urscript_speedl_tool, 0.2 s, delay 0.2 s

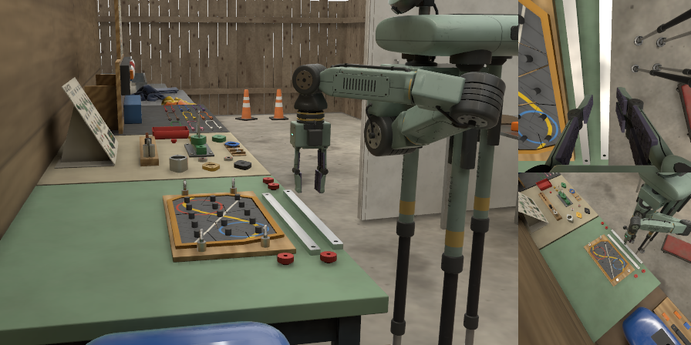R 118 346 1378, 0 100 0, 98 0 19, 38. Base. Camera 428, 0 22 97, 100 0 0

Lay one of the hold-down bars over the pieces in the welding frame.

speedl(in_tool([0.000, 0.000, 0.017, 0.00, 0.00, 0.00]), a=5)
rq_move(174)
set_base([0.000, 0.000, 0.00])
